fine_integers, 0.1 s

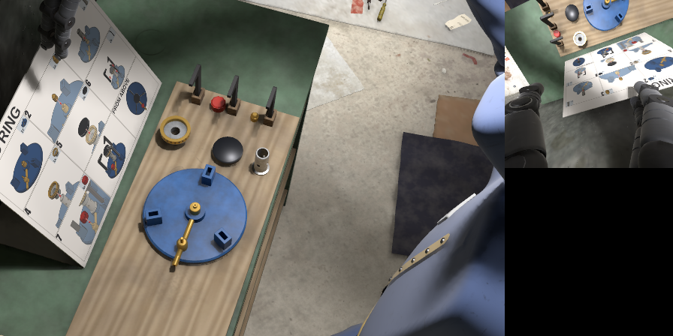R 797 81 344, 0 0 -100, 0 100 0, 152, tips 0 -92 177, 15 90 178, -15 90 178. Camera 103 640 1428, 26 -40 -88, -78 -63 6
79661,8115,34450,0,-31406,-7,15230,0,-9174,17672,1517,9011,17824,-1517,9011,17824

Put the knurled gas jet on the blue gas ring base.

79686,8087,34434,0,-31406,-7,15230,0,-9074,17672,1517,8911,17824,-1517,8911,17824
